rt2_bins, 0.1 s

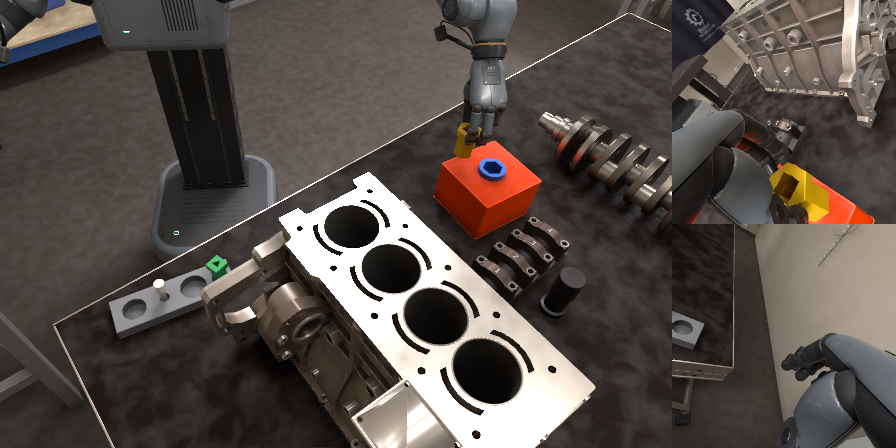R 542 -251 947, 0 0 -100, 100 0 0, 96, tips 17 -13 122, 29 106 123, 6 107 125, -18 107 121. L 459 636 914, -2 0 -100, -100 3 2, 38, tips 17 -19 123, 26 -74 125, 6 -74 125, -14 -43 56. Camera 1214 274 1568, -63 8 -77, 10 100 3

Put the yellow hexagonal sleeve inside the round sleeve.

0 128 128 128 128 128 128 0 128 128 128 128 128 128 128 128 128 128 128 128 132 142 126 128 128 125 193 128 128 128 128 128 128 128 128 128 128 128 128
